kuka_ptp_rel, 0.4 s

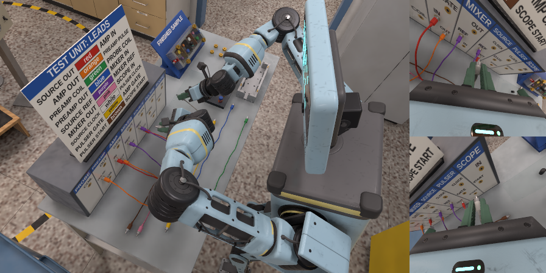R joints 138 41 -126 122 -131 59 -61, 552 -188 1063, 73 3 -69, -25 -92 -30, 13. L joints 128 12 -112 105 -127 68 -52, 552 -15 1063, 73 -9 -68, 21 -91 35, 13. Torso joints 469. Base. Camera 256 506 1895, 14 -55 -82, -92 -38 10

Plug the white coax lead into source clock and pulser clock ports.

R: PTP_REL {A1 -8.00, A2 -1.69, A3 3.01, A4 -11.34, A5 -3.64, A6 -14.46, A7 -11.27}
R: GRIP(0.0)
L: PTP_REL {A1 -5.02, A2 -2.27, A3 -1.26, A4 -11.87, A5 -4.80, A6 -14.99, A7 -9.42}
L: GRIP(0.0)
SET_torso({t1 -1.2})
